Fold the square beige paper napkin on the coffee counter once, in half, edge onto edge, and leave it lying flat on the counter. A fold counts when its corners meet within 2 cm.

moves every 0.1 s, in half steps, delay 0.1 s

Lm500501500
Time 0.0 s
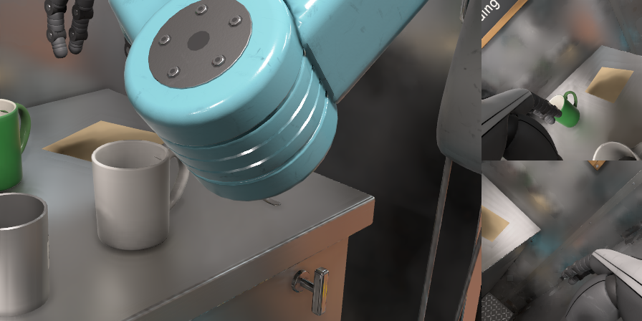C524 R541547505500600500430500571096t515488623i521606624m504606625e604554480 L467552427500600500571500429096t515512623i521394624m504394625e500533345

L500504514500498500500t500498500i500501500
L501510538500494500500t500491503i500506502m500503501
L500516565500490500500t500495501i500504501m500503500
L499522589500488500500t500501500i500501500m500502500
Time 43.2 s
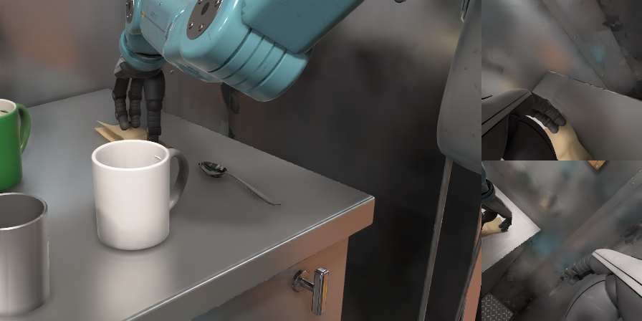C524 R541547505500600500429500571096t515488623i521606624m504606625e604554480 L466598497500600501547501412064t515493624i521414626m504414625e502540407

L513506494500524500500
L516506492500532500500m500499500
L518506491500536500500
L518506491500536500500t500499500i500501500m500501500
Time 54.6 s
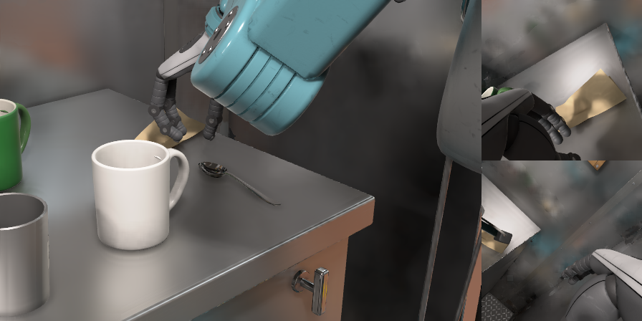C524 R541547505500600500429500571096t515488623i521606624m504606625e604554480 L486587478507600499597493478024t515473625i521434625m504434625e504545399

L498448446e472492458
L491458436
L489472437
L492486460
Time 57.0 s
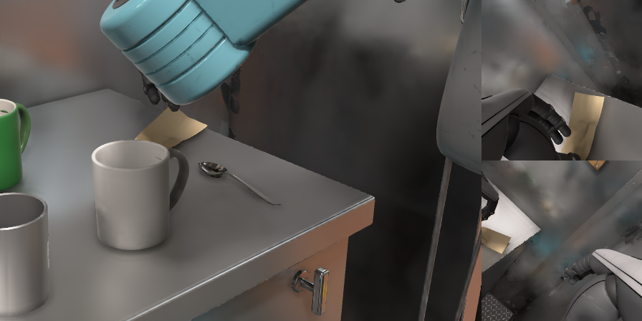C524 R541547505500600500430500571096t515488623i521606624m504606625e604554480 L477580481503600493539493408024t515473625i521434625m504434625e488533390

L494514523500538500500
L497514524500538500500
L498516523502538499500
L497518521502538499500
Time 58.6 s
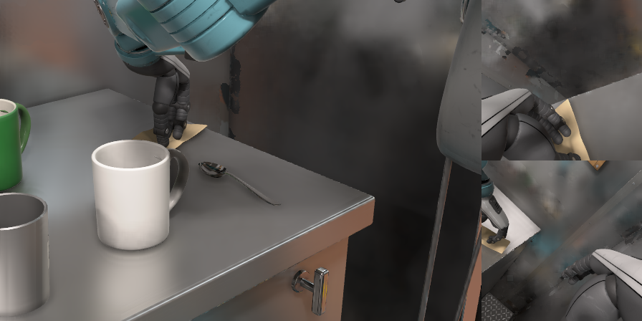C524 R541547505500600500430500571096t515488623i521606624m504606625e604554480 L476597492499600494475493404024t515473625i521434625m504434625e492531408

hold
Lt500499499
L499504498498502501500
L508504497498508501500
L517504496500514500500
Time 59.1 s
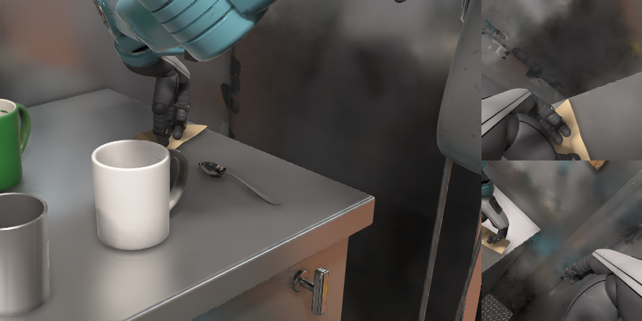C524 R541547505500600500429500571096t515488623i521606624m504606625e604554480 L477597492498600493472493404024t515473624i521434625m504434625e492531408

L530504494500524500500i501499501
L540504492500532500500
L547504491498536501500e499498503
L548504489497536499500
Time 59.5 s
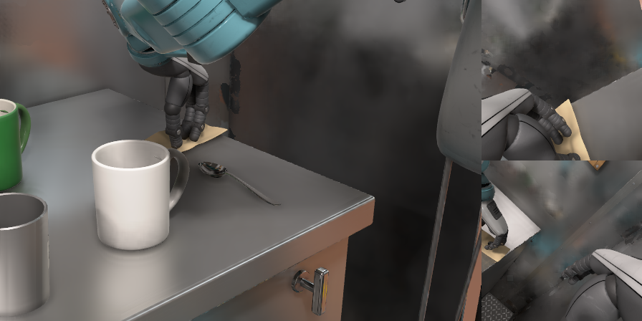C524 R541547505500600500429500571096t515488623i521606624m504606625e604554480 L484597491496600495453494412023t515473624i521435626m504434625e493531408

L547504491497536499500i500498500
L547504491499536498500
L538504492500530500500t500500501i500497500
L529504493500522500500
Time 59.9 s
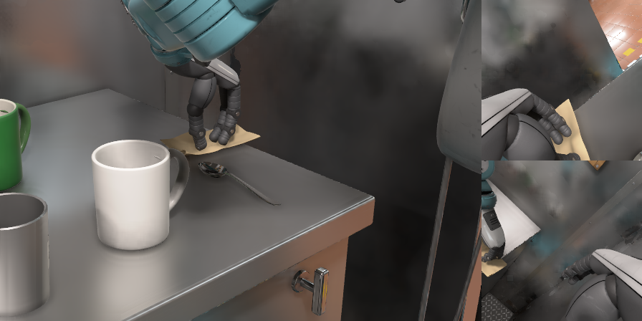C524 R541547505500600500430500571096t515488623i521606624m504606625e604554480 L493597489495600496434494425024t515473624i521434625m504434625e493532409

L517504496497514499500
Li500498501
hold
hold
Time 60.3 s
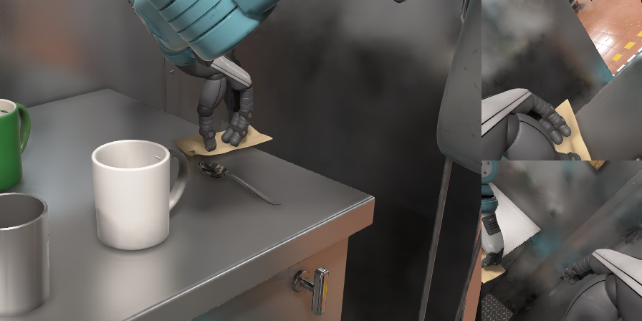C524 R541547505500600500430500571096t515488623i521606624m504606625e604554480 L495597489495600495429493430024t515473625i521434625m504434625e494532410

hold
L502492499502500499500
L500478500503500498500
L503464501504500495500
L508460504506500494500i500501500
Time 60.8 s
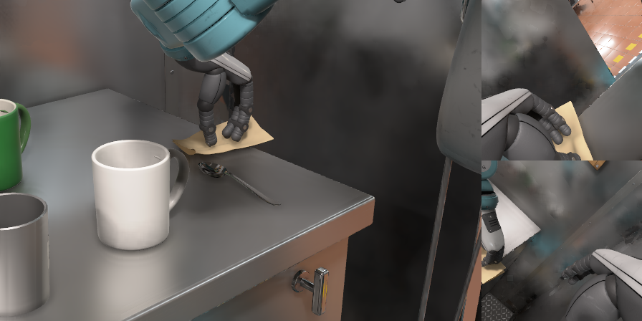C524 R541547505500600500430500571096t515488623i521606624m504606625e604554480 L495593489497600497429496430025t515473625i521432626m504434625e493531408

L519470511
L529486519502500496500
L534500523504500495500
L531510521
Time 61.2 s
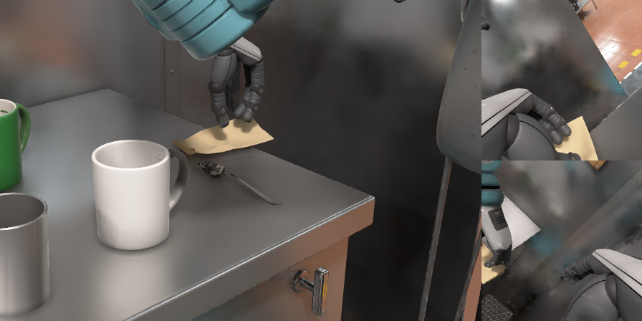C524 R541547505500600500429500571096t515488623i521606624m504606625e604554480 L501589493501600500429501429024t515473625i521433626m504434625e493531409

L521524513
L511534505
L504534502
L501528502499500503500
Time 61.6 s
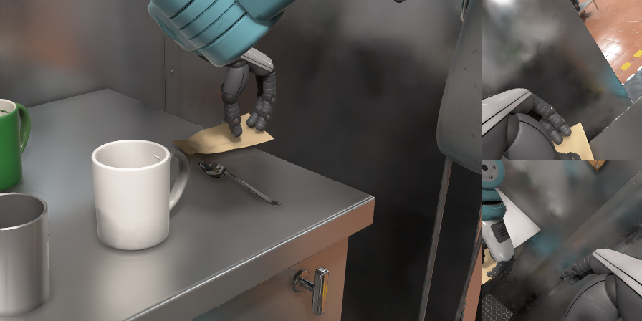C524 R541547505500600500430500571096t515488623i521606624m504606625e604554480 L504595494501600501429501429024t515473625i521433626m504434625e497534411

L500520500
L500514500
Lt500500499i500500499
hold
